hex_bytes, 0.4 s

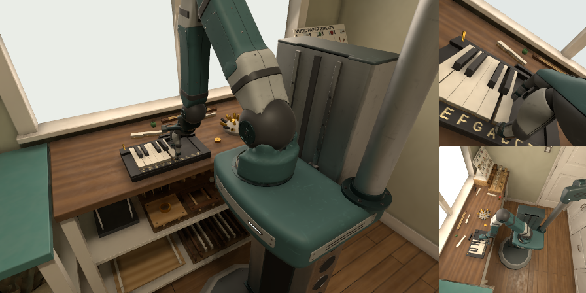R -168 530 802, -16 98 -8, -36 1 93, 31, tips 15 15 124, 15 77 125, 7 44 63. Base. Camera 574, 0 54 84, 100 0 0

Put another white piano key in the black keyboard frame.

83C7EB8218068247FCD457F276F80B7F088E813800800800800800800
